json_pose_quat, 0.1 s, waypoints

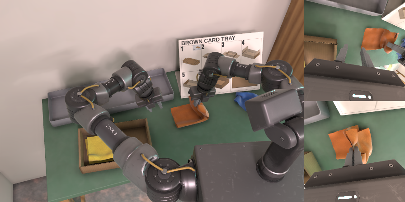R 591 57 83, 8 14 -99, 23 -97 -12, 3. L 549 257 128, 13 -28 -95, 10 -95 29, 39. Base. Camera -242 295 1203, 61 -2 -79, -6 -100 -2
{"right": {"position": [0.591, 0.057, 0.083], "rotation": [0.065, -0.991, -0.112, -0.045], "gripper": 0.003}, "left": {"position": [0.549, 0.257, 0.128], "rotation": [0.146, 0.986, 0.059, 0.058], "gripper": 0.039}, "base": [0.000, 0.000, 0.000]}

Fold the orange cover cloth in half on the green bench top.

{"right": {"position": [0.587, 0.073, 0.073], "gripper": 0.005}, "left": {"position": [0.549, 0.256, 0.128]}}
